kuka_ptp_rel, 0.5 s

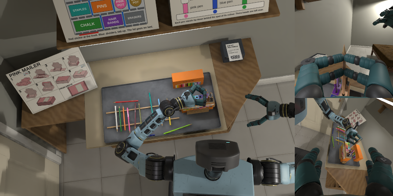R joints 10 62 21 129 -54 80 -156, 356 -181 318, 15 88 -45, 87 10 49, 112, tips 19 -66 131, 19 66 131, -19 66 131, -19 -66 131. L joints 24 42 -34 122 -90 25 -125, 483 6 238, 44 -90 0, -90 -44 0, 0, tips 19 7 108, 19 -7 108, -19 -7 108, -19 7 108. Torso joints 605. Base. Camera -169 115 1729, 38 12 -92, 6 -99 -10

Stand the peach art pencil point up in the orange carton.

L: PTP_REL {A1 -0.24, A2 -1.23, A3 -0.83, A4 -1.35, A5 0.25, A6 -0.26, A7 -1.91}
L: SET_index({index_x 0.0, index_y 0.8, index_z -0.9})
